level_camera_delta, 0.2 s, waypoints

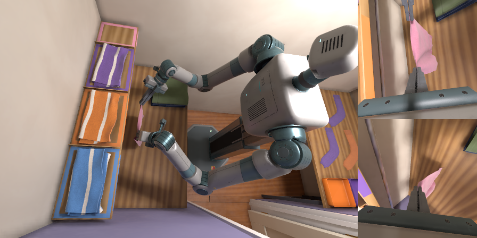R -55 929 438, -51 73 -46, 82 57 -1, 2. L -57 928 240, -47 83 29, 87 50 -2, 2. Base. Camera 1202, 16 92 35, 98 -17 0

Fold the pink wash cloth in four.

R500500500500500500503 L500500500500500500498 B500500500
